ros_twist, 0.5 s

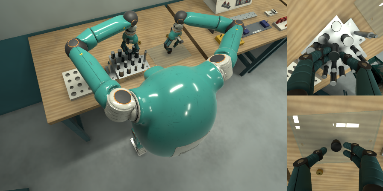R 402 -276 925, 0 0 -100, -6 100 0, 41, tips 0 -30 145, 12 29 146, -12 29 146. L 420 24 985, 0 0 -100, -71 -70 0, 18, tips 0 18 145, 12 -18 146, -12 -17 147. Base. Camera -211 302 1771, 37 -26 -89, -43 -90 8

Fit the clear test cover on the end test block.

right_twist: {linear: {x: 0.000, y: 0.000, z: 0.000}, angular: {x: 0.00, y: 0.00, z: 0.00}}
right_gripper: {position: 0.042}
right_thumb: {thumb_x: 0.000, thumb_y: 0.000, thumb_z: 0.000}
right_index: {index_x: 0.000, index_y: 0.000, index_z: 0.000}
right_middle: {middle_x: 0.000, middle_y: 0.000, middle_z: 0.000}
left_twist: {linear: {x: -0.003, y: 0.002, z: -0.025}, angular: {x: 0.00, y: 0.00, z: 0.00}}
left_gripper: {position: 0.003}
left_thumb: {thumb_x: 0.000, thumb_y: 0.000, thumb_z: 0.000}
left_index: {index_x: 0.000, index_y: 0.000, index_z: 0.000}
left_middle: {middle_x: 0.000, middle_y: 0.000, middle_z: 0.000}
cmd_vel: {linear: {x: 0.000, y: 0.000}, angular: {z: 0.000}}
